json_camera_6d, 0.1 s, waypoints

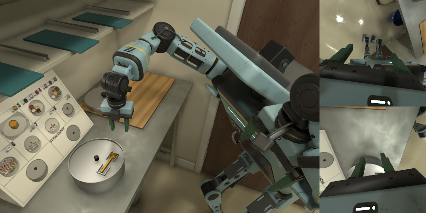R -158 83 863, -4 78 62, 99 10 -7, 45. L 218 114 472, -10 63 77, -27 -76 59, 110. Base. Camera 1582, 4 -78 -63
{"right": {"position": [-0.158, 0.083, 0.863], "rotation": [0.119, -0.617, 0.778, 0.992, 0.105, -0.068], "gripper": 0.045}, "left": {"position": [0.218, 0.114, 0.472], "rotation": [-0.957, 0.146, -0.251, -0.271, -0.760, 0.592], "gripper": 0.110}, "base": [0.000, 0.000, 0.000]}

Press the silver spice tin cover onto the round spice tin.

{"right": {"position": [-0.158, 0.021, 0.942], "rotation": [-0.067, -0.630, 0.773, 0.997, -0.015, 0.074], "gripper": 0.045}, "left": {"position": [0.217, 0.114, 0.473], "rotation": [-0.958, 0.149, -0.246, -0.272, -0.749, 0.604], "gripper": 0.110}, "base": [0.000, 0.000, 0.000]}
